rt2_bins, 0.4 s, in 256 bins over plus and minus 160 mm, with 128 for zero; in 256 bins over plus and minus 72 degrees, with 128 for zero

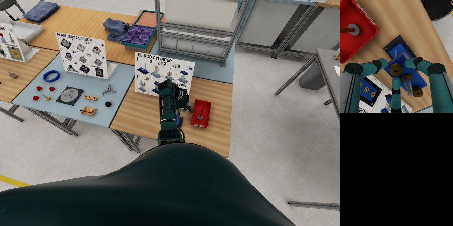R 545 56 960, 0 0 -100, -33 94 0, 41, tips 0 -29 152, 25 14 152, -26 15 152. Base. Camera 94 14 1720, 48 11 -87, 21 -98 0

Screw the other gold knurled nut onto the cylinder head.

0 128 129 128 128 128 63 183 128 128 128 128 128 128 128 128 128 128 128 128
